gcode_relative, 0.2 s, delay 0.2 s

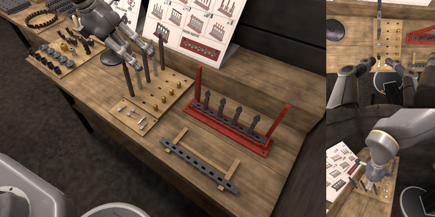R 600 118 261, 29 -12 -95, -22 -97 6, 25, tips 0 -25 175, 30 125 157, 0 23 178, -30 125 156. Base. Camera 170 -303 668, 52 33 -79, 47 -88 -6

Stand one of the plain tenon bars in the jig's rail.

G91 G1 X-0.6 Y0.4 Z-2.8 A0.0 B0.0 C0.0 S24.7
